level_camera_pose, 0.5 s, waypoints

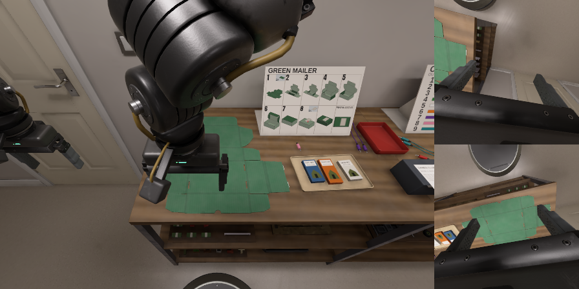R -52 326 183, 0 100 0, -100 0 0, 110. L -428 404 288, 0 100 0, -100 0 0, 110. Base. Head 0 49. Camera 633, 0 75 66, 100 0 0
R487582296500600500400500500110 L393601322500600500400500500110 B500500500 E500500

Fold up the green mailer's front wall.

R488585298498600500405498532070
